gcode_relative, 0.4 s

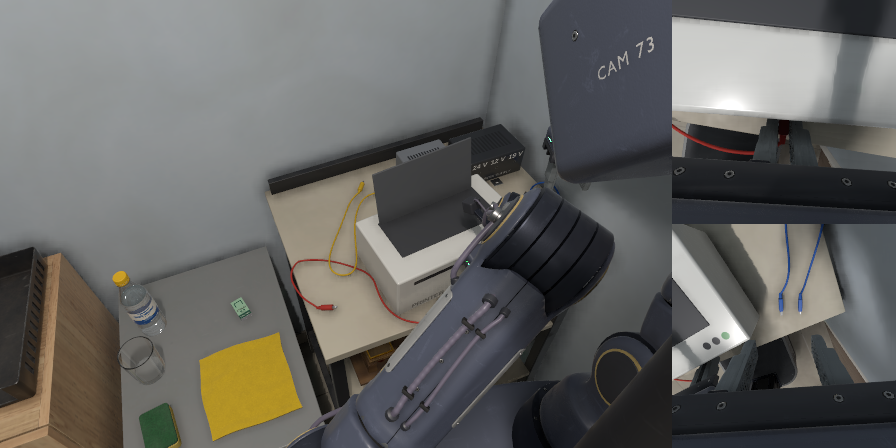R 440 -354 193, 0 0 -100, -26 -96 0, 55. L 392 -173 50, 24 4 -97, 15 -99 0, 10. Base. Camera -79 183 825, 67 -12 -74, -27 -96 -9

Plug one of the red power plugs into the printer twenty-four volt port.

T2 G91 G1 X1.1 Y0.0 Z-0.1 A0.0 B0.0 C0.0 S0.1
